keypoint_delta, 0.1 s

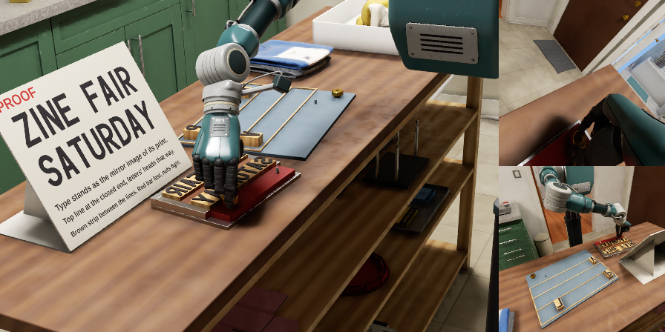R -60 624 1250, 0 100 0, -10 0 -99, 10, tips 15 28 124, 15 62 124, 7 43 72, -10 40 63, -21 39 57. Base. Camera 664, -2 41 91, 100 5 0

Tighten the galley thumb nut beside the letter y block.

R500500500500500490498500510t503527490i505475489m500500498r500500497l501500498 B500500500
